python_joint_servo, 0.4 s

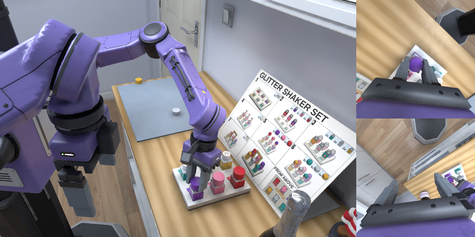R joints 168 66 49 124 -3 -129 98, 334 -261 323, 0 0 -100, 0 100 0, 94. L joints 106 10 66 81 -39 -79 137, 502 -44 83, -7 -16 -98, -80 59 -4, 34. Torso joints 730. Base. Camera 490 -527 654, -7 81 -59, 100 9 1
right.servo_j([2.932, 1.144, 0.859, 2.163, -0.053, -2.248, 1.713])
right.gripper.move(0.094)
left.servo_j([1.858, 0.170, 1.156, 1.406, -0.682, -1.376, 2.394])
left.gripper.move(0.034)
torso.move(0.730)
base.move(0.000, 0.000, 0.000)

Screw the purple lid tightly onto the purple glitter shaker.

right.servo_j([2.932, 1.143, 0.859, 2.161, -0.052, -2.249, 1.713])
left.servo_j([1.699, 0.067, 1.331, 1.186, -0.646, -1.786, 1.476])
left.gripper.move(0.000)
